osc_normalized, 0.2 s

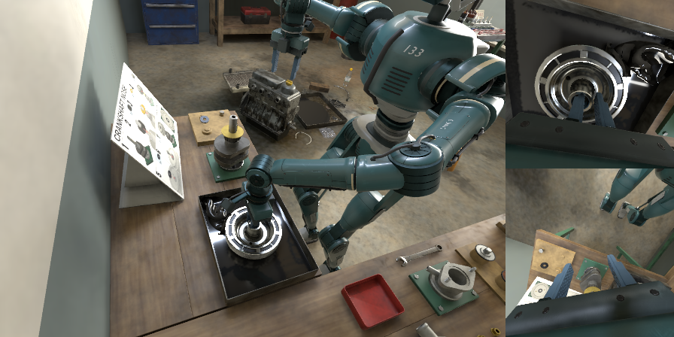R 336 -202 307, 0 0 -100, -58 81 0, 64. L 557 188 59, 0 0 -100, 0 -100 0, 18. Base. Camera 762 573 699, -31 -65 -70, -94 33 11

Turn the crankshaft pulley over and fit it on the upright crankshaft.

[0.000, 0.000, 0.000, 0.000, 0.000, 0.000, -0.16, -0.002, 0.001, -0.011, 0.000, 0.000, 0.000, 0.97, 0.000, 0.000, 0.000]
